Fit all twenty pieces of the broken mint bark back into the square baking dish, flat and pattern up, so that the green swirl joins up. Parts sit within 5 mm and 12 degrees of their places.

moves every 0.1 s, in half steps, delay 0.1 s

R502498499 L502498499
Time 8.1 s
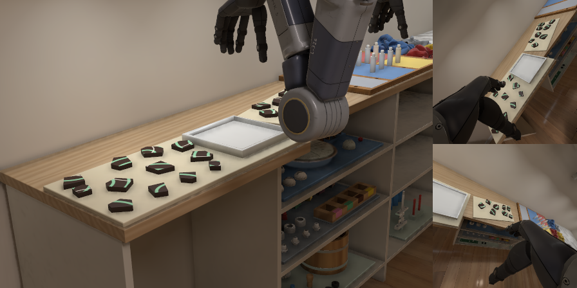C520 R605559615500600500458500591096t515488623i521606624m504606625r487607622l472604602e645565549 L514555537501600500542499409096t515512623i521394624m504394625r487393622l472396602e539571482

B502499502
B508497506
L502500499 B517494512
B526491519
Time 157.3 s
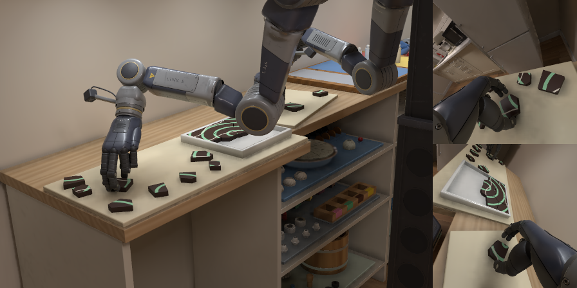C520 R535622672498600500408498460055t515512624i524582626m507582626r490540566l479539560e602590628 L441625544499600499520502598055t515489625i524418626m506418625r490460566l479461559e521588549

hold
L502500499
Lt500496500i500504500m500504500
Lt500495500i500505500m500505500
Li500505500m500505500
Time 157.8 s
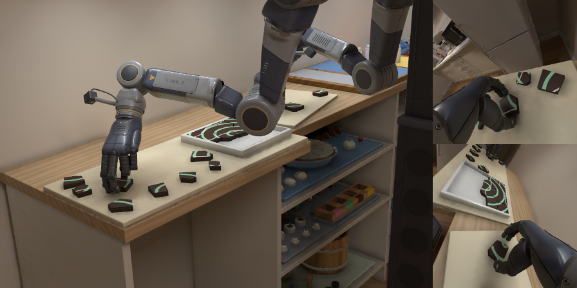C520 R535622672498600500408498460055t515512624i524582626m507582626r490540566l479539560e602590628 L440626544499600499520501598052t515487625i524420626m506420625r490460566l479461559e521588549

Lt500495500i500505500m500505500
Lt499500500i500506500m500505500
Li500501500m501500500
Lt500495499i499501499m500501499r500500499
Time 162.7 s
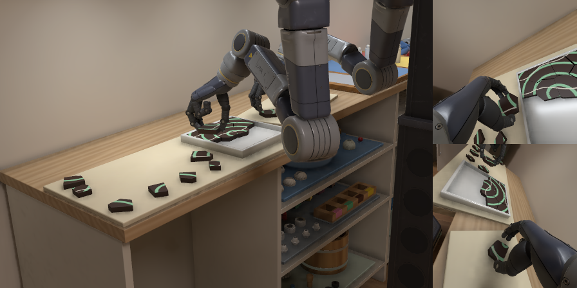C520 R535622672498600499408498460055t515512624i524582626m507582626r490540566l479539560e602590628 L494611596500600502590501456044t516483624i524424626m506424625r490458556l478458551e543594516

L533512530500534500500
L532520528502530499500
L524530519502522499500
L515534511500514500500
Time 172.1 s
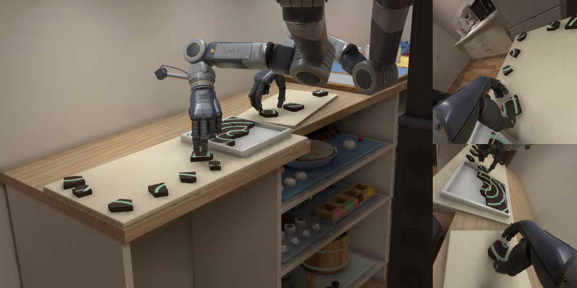C520 R535622673498600499408498460055t515512624i524582626m507582626r490540566l479539560e602590627 L485622586499600498491502600052t515487624i524420626m506420625r490460566l479461560e553569580

hold
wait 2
L502502496502498499500
L502508496e501492507
L502512496e502490509
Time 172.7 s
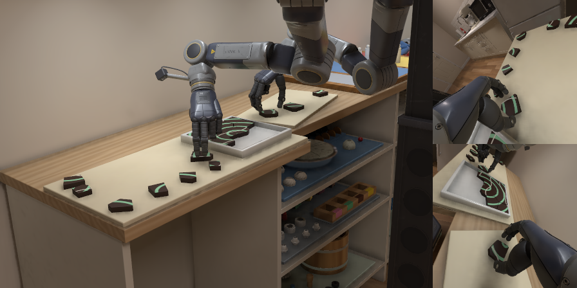C520 R535622673498600499408498460055t515512624i524582626m507582626r490540566l479539560e602590628 L485623586499600499491501600052t515487624i524420626m506420625r490460566l479461560e554569581

L503514497e502492506
L503514497e500496503
L503510497
L500504497
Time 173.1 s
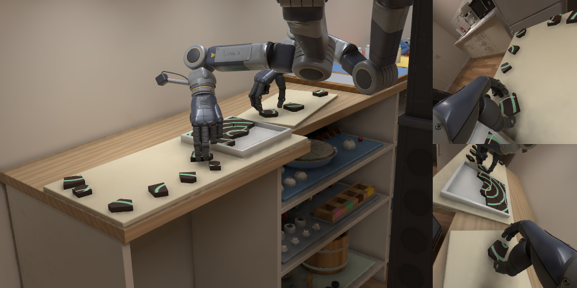C520 R535622673498600499408498460055t515512624i524582626m507582626r490540566l479539560e602590628 L485626586499600499491501600052t515487624i524420626m506420625r490460566l479461560e554568581

hold
hold
Lt500496500i500505500m500504500
Lt500495500i500506500m500505500
Li500506499m500505500
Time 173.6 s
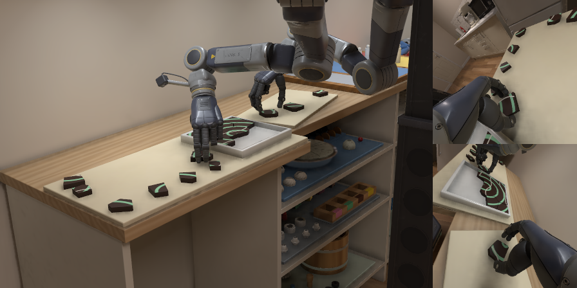C520 R535622673498600499408498460055t515512624i524582626m507582626r490540566l479539560e602590627 L485626586499600499491501600047t516485624i524422626m506422625r490460566l479461560e554568581

Lt499496500i500507499m500505500
Lt499496500i500506500m500505500
Lt500501500i499500500m500505500
Lt501498500i499500500m500501500
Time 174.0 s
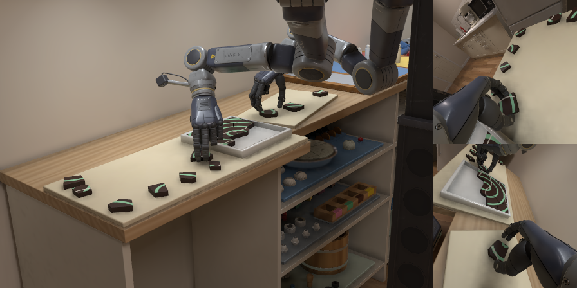C520 R535622673498600499408498460055t515512624i524582626m507582626r490540566l479539560e602590627 L485626586499600499491501600040t515483625i524428626m506427626r490460566l479461560e554568581

Lt501493499i499502499m500502499r500500499l500500499
L500500497t501489498i500504499r500500497l501500497
Lm500503498
Lt500491499i500505500m500505499r500500497l501499497
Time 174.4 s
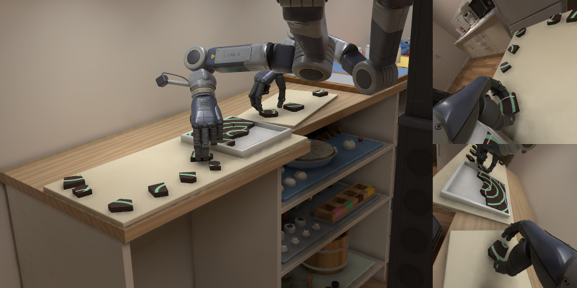C520 R535622673498600499408498460055t515512624i524582626m507582626r490540566l479539560e602590628 L485626586499600499491501600039t516481624i524427625m506427625r490460564l479461558e554568581

Li499506499r500500497l501500497
Ll500500498
Lr500500497l500500498
hold
Li500504500m500504499r500499497l500499498
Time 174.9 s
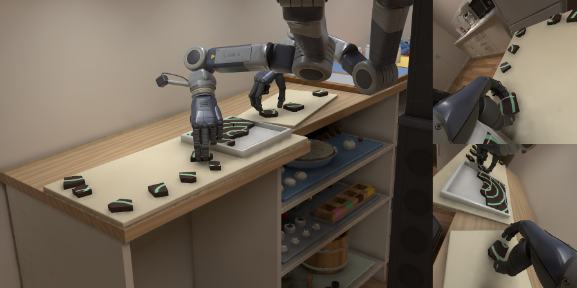C520 R535622673498600499408498460055t515512624i524582626m507582626r490540566l479539560e602590628 L485626585499600499491501600039t515482624i523428625m506428625r490460559l479461554e554568581

L500494497
L502488499
L502478499i500505499r500499499l500499499e505486512
L503466500500504500500e510482512
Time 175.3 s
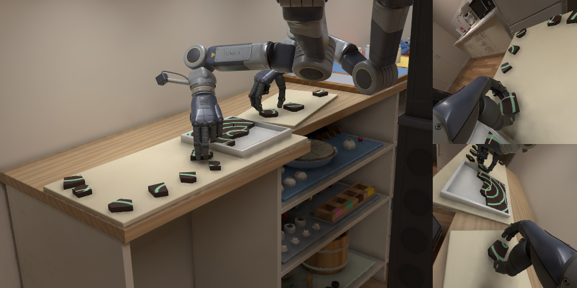C520 R535622673498600499408498460055t515512624i524582626m507582626r490540566l479539560e602590628 L485623586499600499491501600039t515482624i524428626m507428626r490459557l479460552e555566582

L509460508500514500500e520488504
L516458515500524500500i499504499r499499499l500499499
L518468519500530500500
L518480521500532500500
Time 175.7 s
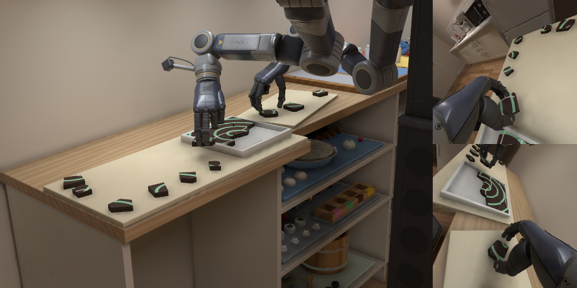C520 R535622673498600499408498460055t515512624i524582626m507582626r490540566l479539560e602590628 L488615589499600499507501600039t515482624i524428625m507428626r490458556l478458551e561565581

L519488523500532500500
L519488523500532500500
L521490522500532500500
L520492520500534500500
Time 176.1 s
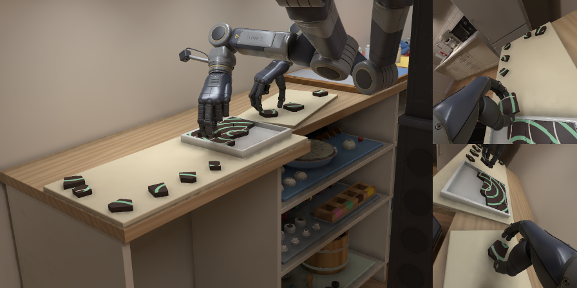C520 R535622673498600499408498460055t515512624i524582626m507582626r490540566l479539560e602590628 L493613595499600499531501595039t515482624i524428625m507428626r490458556l478458551e567567577

L518494521500534500500
L518494521500532500500e523504481
L518494521501532502500e523504481
L521496522502532499500
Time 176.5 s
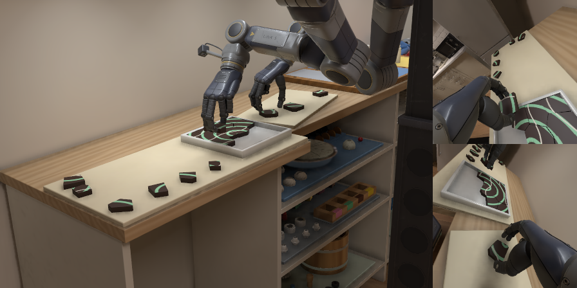C520 R535622673498600499408498460055t515512624i524582626m507582626r490540566l479539560e602590628 L497612600498600499555501584039t515482624i524428625m507428626r490458556l478458551e572569572

L521496522500532500500
L518496521500532500500
L519496523500532500500
L519496523502532499500
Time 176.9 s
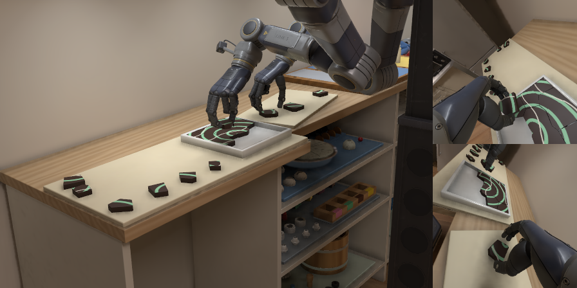C520 R535622673498600499408498460055t515512624i524582626m507582626r490540566l479539560e602590628 L501611606499600499574501568039t515482624i524428625m507428626r490458556l478458551e575571567

L519498523503532500500
L521498522501532502500
L520498520500534500500e512506480
L520498520500534500500
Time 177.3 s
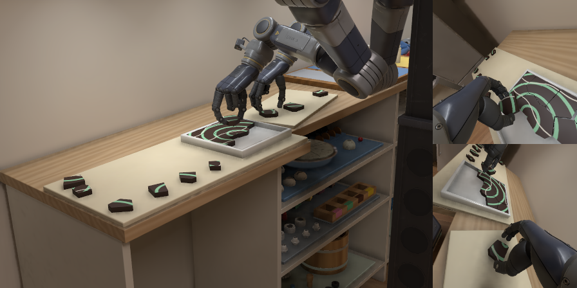C520 R535622673498600499408498460055t515512624i524582626m507582626r490540566l479539560e602590628 L506611611499600500588501547039t515482624i524428625m507428626r490458556l478458551e577573561

L520498520500532500500
L520496520500532500500
L520496520502532499500
L521498522502532499500
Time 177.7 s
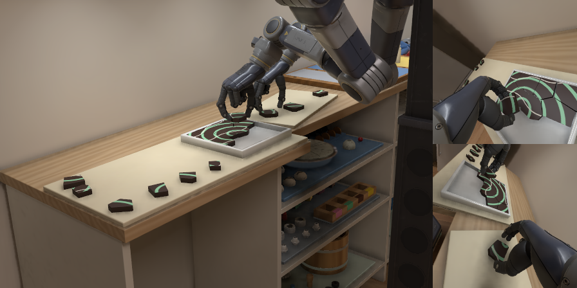C520 R535622673498600499408498460055t515512624i524582626m507582626r490540566l479539560e602590628 L510610616499600500597501523039t515482624i524428625m507428626r490458556l478458551e578575556

L521500522500532500500
L519500523501532502500
L518500521501532502500e503506485
L521502522502532499500
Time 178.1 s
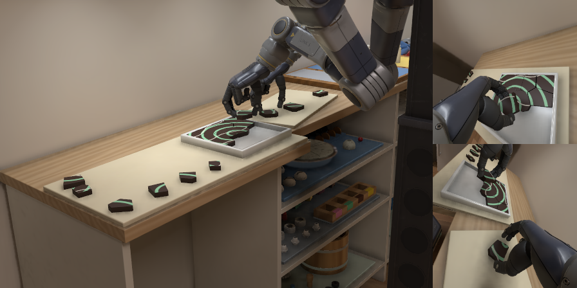C520 R535622673498600499408498460055t515512624i524582626m507582626r490540566l479539560e602590628 L515610622499600501600501499039t515482624i524428625m507428626r490458556l478458551e579577553

L521502522502532499500
L520502520500534500500
L518504521500534500500e481518484
L518508521500532500500e470524483
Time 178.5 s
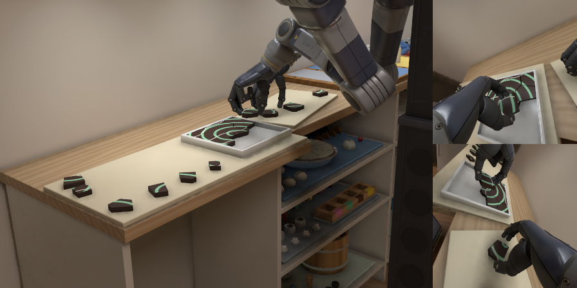C520 R535622673498600499408498460055t515512624i524582626m507582626r490540566l479539560e602590628 L520611627499600501596501473039t515482624i523428625m507428626r490458556l478458551e577580549

L518514519500532500500e466526482
L518520519502530499500e463526481
L514526514502522499500e462524483
L508532506502512499500e464520483
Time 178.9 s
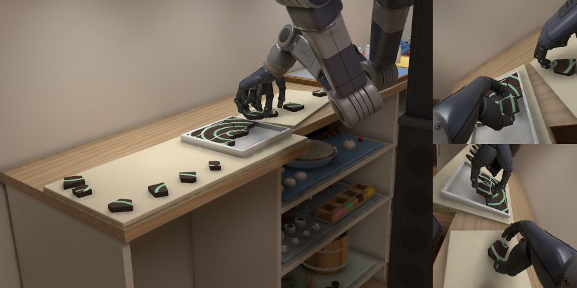C520 R535622673498600499408498460055t515512624i524582626m507582626r490540566l479539560e602590628 L523616631500600501588501453039t515482624i523428625m507428626r490458556l478458551e569586545

L503526500e474514488
L500514497e484508493
hold
L500500497
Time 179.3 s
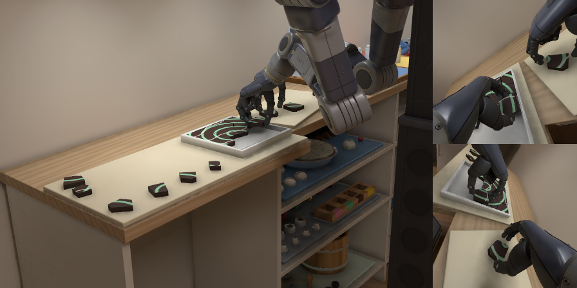C520 R535622673498600499408498460055t515512624i524582626m507582626r490540566l479539560e602590628 L524620632500600501588501452039t515482624i523428625m507428626r490458556l478458551e564588543

hold
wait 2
L499500498500502500500
Le489504499
L502502499
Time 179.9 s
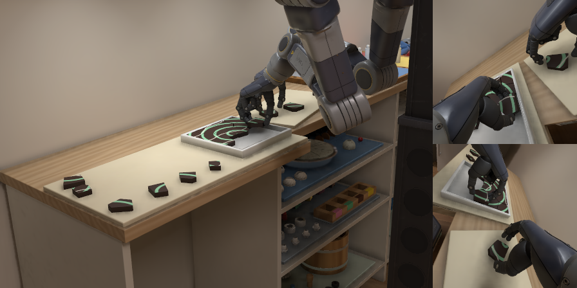C520 R535622673498600499408498460055t515512624i524582626m507582626r490540566l479539560e602590628 L523620632500600501587500451039t515482624i523428625m507428626r490458556l478458551e563588543

L500504497e487506498
L500504497
L500504497
L502502499
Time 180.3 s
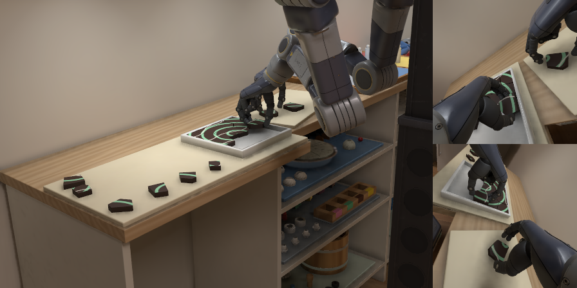C520 R535622673498600499408498460055t515512624i524582626m507582626r490540566l479539560e602590628 L524621632500600501587500451039t515482624i523428625m507428626r490458556l478458551e562589543

hold
L499498498501502502500
L497498500
hold
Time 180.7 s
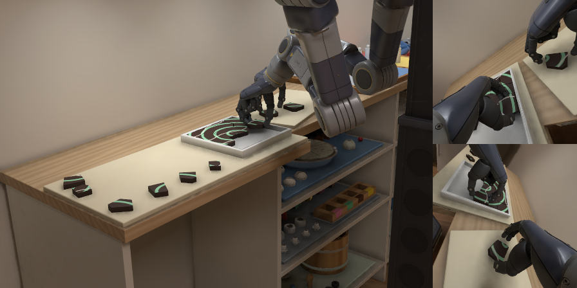C520 R535622673498600499408498460055t515512624i524582626m507582626r490540566l479539560e602590628 L523621632499600502587501450039t515482624i523428625m507428626r490458556l478458551e561589543

L499500498
L499500498
L499498498
hold
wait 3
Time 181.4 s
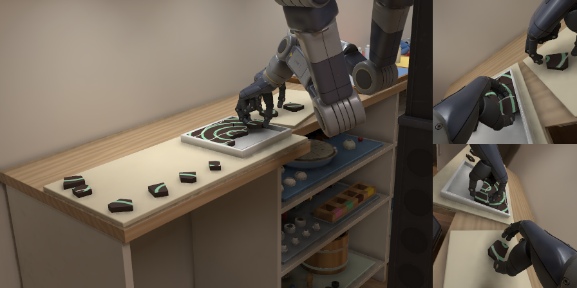C520 R535622673498600499408498460055t515512624i524582626m507582626r490540566l479539560e602590628 L523621633500600502587501450039t515482624i523428625m507428625r490458556l478458551e562589543

hold
Lt501495499i500502499m500502499
Lt499500500i500501500m500501500
Lt500502500i500499500m500498500
Lt500503500i500497500m500497500
Lt500503500i500496500m500496500
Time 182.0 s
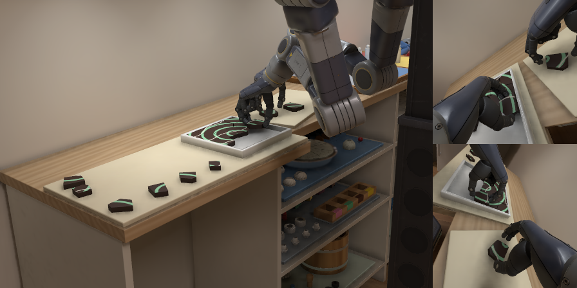C520 R535622673498600499408498460055t515512624i524582626m507582626r490540566l479539560e602590628 L523621633500600502587501450042t515484624i524427625m507427626r490458556l478458551e562589543

Lt500504500i500493500m500493500r500501502l500501501
Lt500502500m500495500l501502505
Lr500501506l500501503
Lt500499500i500499500r500501504l501502504
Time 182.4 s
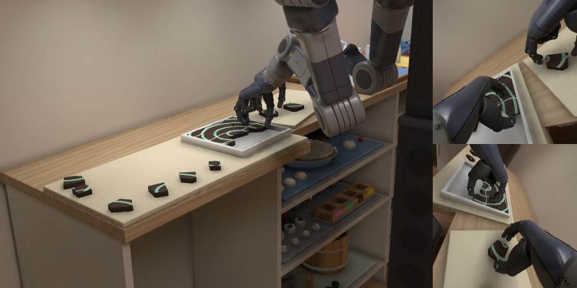C520 R535622673498600499408498460055t515512624i524582626m507582626r490540566l479539560e602590628 L523621633500600502587501450052t515487624i524421625m507420626r490459558l478460554e562589543

Ll501502503
Lr500500502
Lr500500502l500500502
Lr500500502
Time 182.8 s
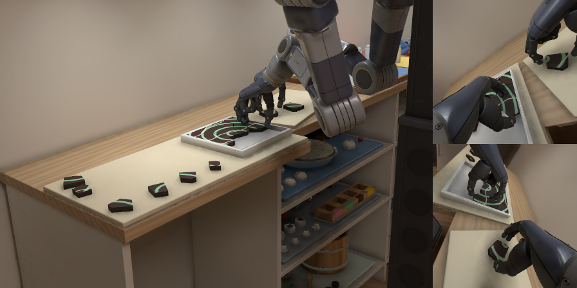C520 R535622673498600499408498460055t515512624i524582626m507582626r490540566l479539560e602590628 L523621633500600502587501450051t515486624i524420625m507420626r490460564l479461558e562589543

Lr500500502l500500501
Lr500500502l500500501
Ll500500501
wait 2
L500492497
L499484496
L491474484500498500500
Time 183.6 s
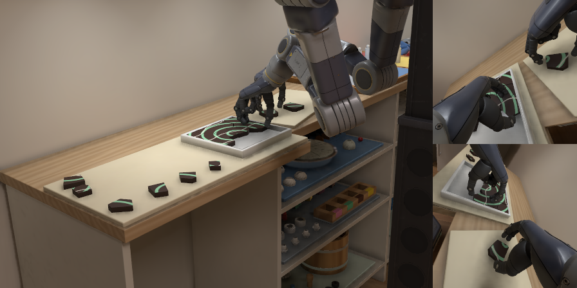C520 R535622673498600499408498460055t515512624i524582626m507582626r490540566l479539560e602590628 L523620633500600502587501450051t515486624i524420625m507420626r490460566l478461559e562589543

L484466469499492498500e489504493
L473470452500486500500e476510484
L464478439500484500500e468514472
L460486432500482500500e458516463
